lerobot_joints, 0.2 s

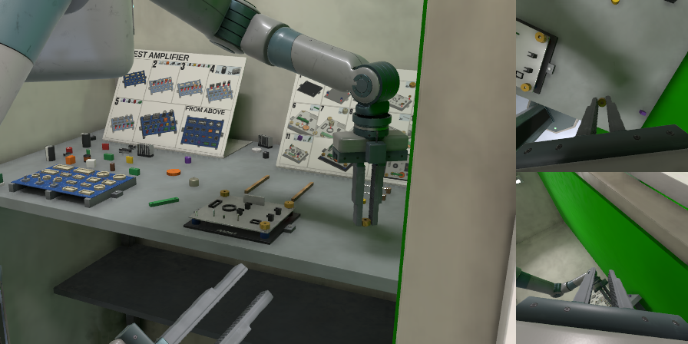R joints -39 37 -36 99 23 74 -148, 221 -216 169, 81 36 46, 59 -43 -69, 30. L joints 60 31 -87 92 63 -79 -38, 581 155 62, 1 0 -100, 98 -20 1, 19. Torso joints 929. Base. Camera 23 -802 512, 32 89 -31, 94 -33 1
{"right_j1.pos": -39.4, "right_j2.pos": 36.8, "right_j3.pos": -36.2, "right_j4.pos": 98.9, "right_j5.pos": 23.3, "right_j6.pos": 74.3, "right_j7.pos": -148.4, "right_grip.pos": 24, "left_j1.pos": 59.5, "left_j2.pos": 31.1, "left_j3.pos": -86.6, "left_j4.pos": 92.1, "left_j5.pos": 62.7, "left_j6.pos": -78.6, "left_j7.pos": -38.4, "left_grip.pos": 15, "t1.pos": 929.1, "forward.pos": 0.0, "left.pos": 0.0, "turn_left.pos": 0.0}

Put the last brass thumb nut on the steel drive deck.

{"right_j1.pos": -39.4, "right_j2.pos": 36.8, "right_j3.pos": -36.2, "right_j4.pos": 99.0, "right_j5.pos": 23.3, "right_j6.pos": 74.3, "right_j7.pos": -148.4, "right_grip.pos": 24, "left_j1.pos": 55.7, "left_j2.pos": 38.7, "left_j3.pos": -82.8, "left_j4.pos": 103.2, "left_j5.pos": 60.9, "left_j6.pos": -81.8, "left_j7.pos": -13.5, "left_grip.pos": 0, "t1.pos": 929.0, "forward.pos": -0.1, "left.pos": 0.1, "turn_left.pos": 0.0}
